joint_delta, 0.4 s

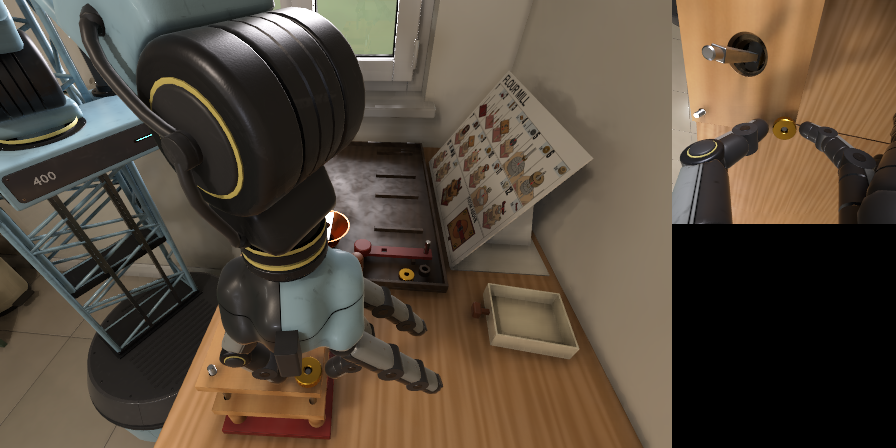R joints 9 39 9 91 -8 51 -36, 785 -37 1023, 0 -1 -100, 77 64 -1, 38, tips 0 -32 176, 30 125 157, 0 29 178, -30 123 158. Torso joints 555. Camera 912 -141 1364, -46 60 -66, 81 59 -3

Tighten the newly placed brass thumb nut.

R578513613501411509103499t500500500i500500500m500501500r500502498
